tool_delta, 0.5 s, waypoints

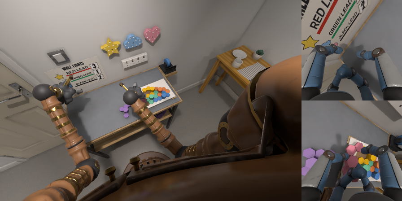R -105 798 502, -1 83 56, 100 -1 3, 32, tips 0 -26 179, 52 0 179, 0 25 179, 26 0 113. L -533 723 467, -16 84 52, 96 0 29, 50, tips 0 35 179, 52 0 179, 0 -35 179, 26 0 113. Base. Camera 915, 0 87 50, 100 0 0

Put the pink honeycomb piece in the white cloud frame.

R515533522470500542486t500508496i501500501m500488494r500500501 L500500500500500500501i500500500m500500500r500500500 B500500500
